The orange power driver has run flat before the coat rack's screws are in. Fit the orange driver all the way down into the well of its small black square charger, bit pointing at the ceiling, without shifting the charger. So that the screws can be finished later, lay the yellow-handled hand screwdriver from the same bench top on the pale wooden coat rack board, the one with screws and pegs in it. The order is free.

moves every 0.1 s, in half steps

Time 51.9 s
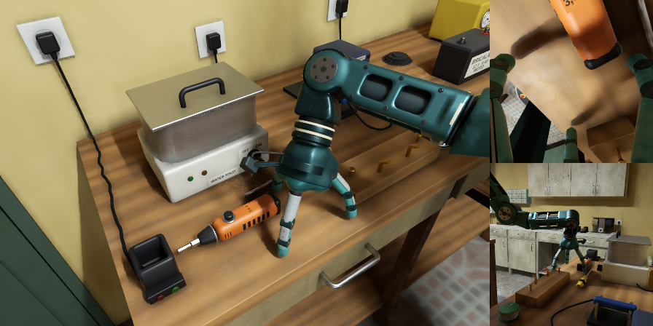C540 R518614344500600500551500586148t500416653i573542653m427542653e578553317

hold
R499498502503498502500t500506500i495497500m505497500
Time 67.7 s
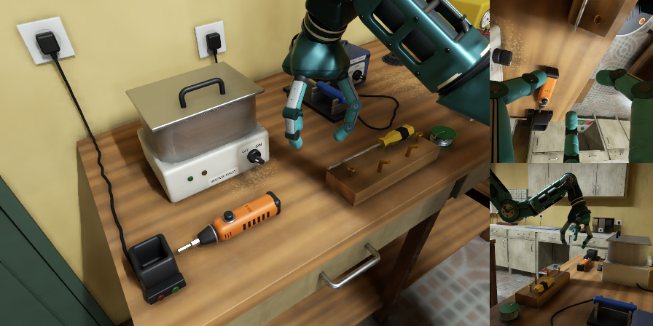C540 R519580358498597475537478410072t500456652i538522652m462522652e575550320

R422496457519486482500
R423496455521486483500
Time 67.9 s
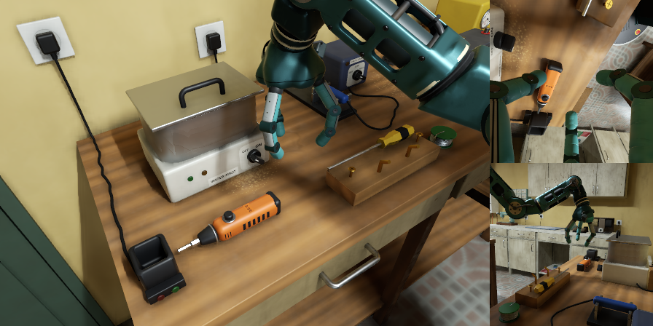C540 R511580353506598483540482410072t500456652i538522652m462522652e568547317

R423498455522488484500
R425502454524488486500
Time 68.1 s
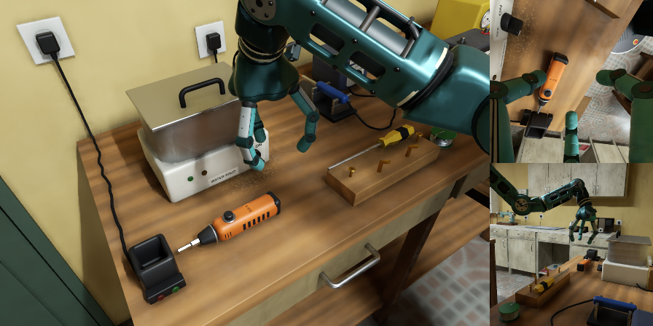C540 R505580350511599489542485411072t500456652i538522652m462522652e562543313

R426502452523488487500
R432504454523488490500
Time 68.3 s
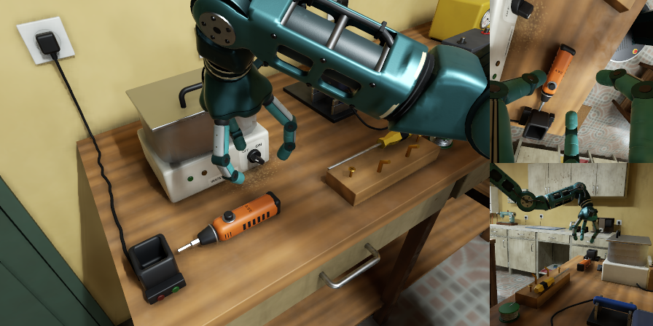C540 R495581344518598500547492412072t500456652i538522652m462522652e555539308

R441504459521490493500
R459502468517494495500
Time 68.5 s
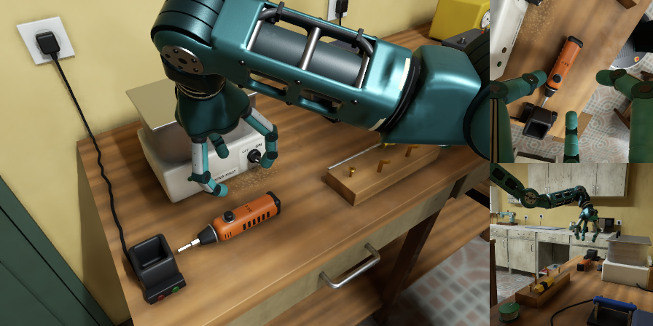C540 R490581340520598507549496413072t500456652i538522652m462522652e550535304

R475500480511496499500
R487502490
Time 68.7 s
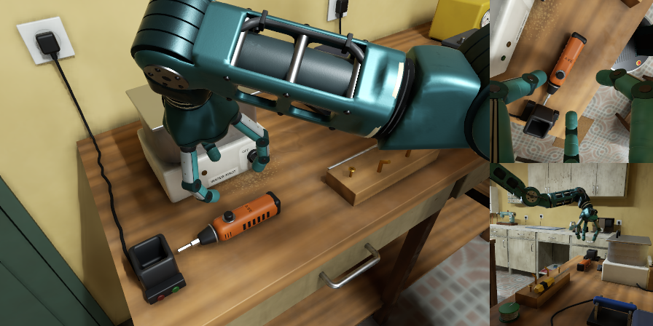C540 R487581338521597512551500414072t500456652i538522652m462522652e548533301

R497502498
R500500503500500500500
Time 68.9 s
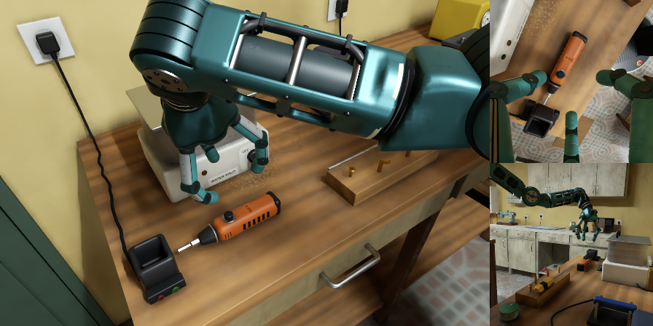C540 R487581338521597512551500414072t500456652i538522652m462522652e548532301

hold
R500500500
hold
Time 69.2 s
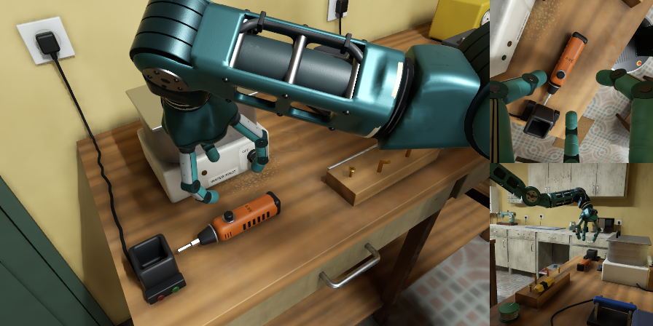C540 R487581338521597512551500414072t500456652i538522652m462522652e548532301

R501510498e500510500
R500524500e500526500
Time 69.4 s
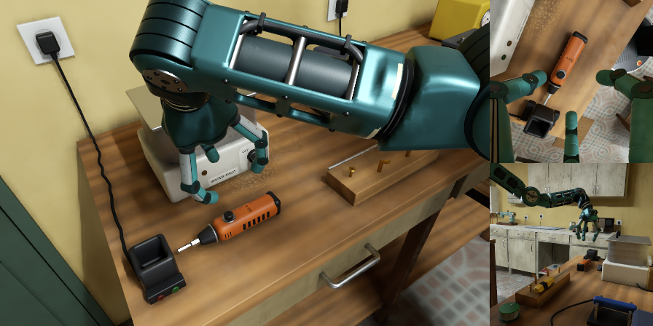C540 R487582338521597512551500414072t500456652i538522652m462522652e548533301

R500540500e500540500
R500550500e500544500
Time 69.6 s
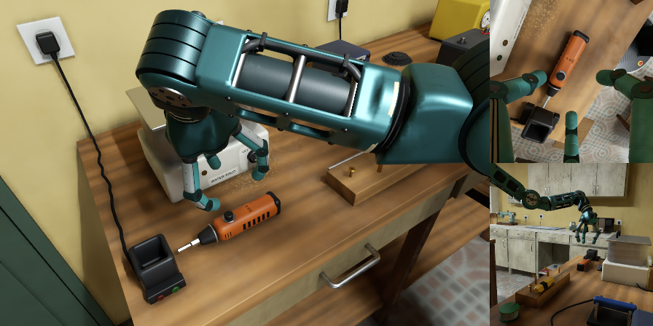C540 R487586338521597512551500414072t500456652i538522652m462522652e548537301

R500552500e500542500
R500544500e500540500
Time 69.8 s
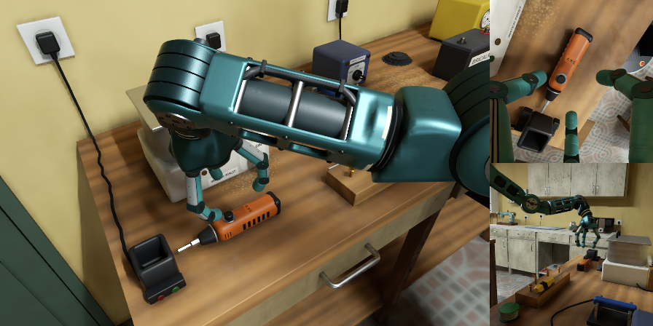C540 R487592338521597512551500414072t500456652i538522652m462522652e548542301

R500538500e500540500
R500534500e500540500
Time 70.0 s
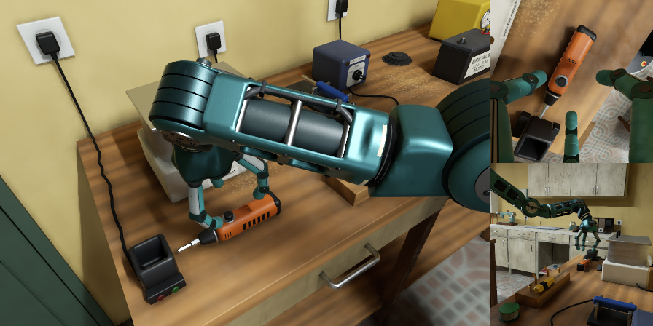C540 R487597338521597512551500414072t500456652i538522652m462522652e548546301

R500524500e500536500
hold
